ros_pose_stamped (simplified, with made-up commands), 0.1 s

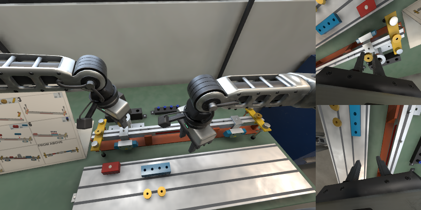R 300 -130 129, 1 0 -100, 96 28 1, 46. L 387 88 152, 9 -8 -99, 64 76 0, 23. Base. Head -7 46. Camera 120 -10 501, 69 -8 -72, -12 -99 0
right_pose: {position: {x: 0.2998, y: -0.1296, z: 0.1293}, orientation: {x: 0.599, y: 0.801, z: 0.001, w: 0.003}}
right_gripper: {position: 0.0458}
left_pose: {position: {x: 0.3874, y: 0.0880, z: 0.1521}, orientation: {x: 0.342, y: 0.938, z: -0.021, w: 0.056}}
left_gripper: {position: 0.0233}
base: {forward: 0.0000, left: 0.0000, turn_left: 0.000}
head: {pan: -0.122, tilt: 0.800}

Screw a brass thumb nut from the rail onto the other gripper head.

right_pose: {position: {x: 0.2577, y: -0.0872, z: 0.1293}, orientation: {x: 0.571, y: 0.821, z: 0.001, w: 0.003}}
left_pose: {position: {x: 0.3874, y: 0.0881, z: 0.1522}, orientation: {x: 0.342, y: 0.938, z: -0.022, w: 0.057}}
left_gripper: {position: 0.0000}
base: {forward: -0.0002, left: 0.0000, turn_left: 0.000}
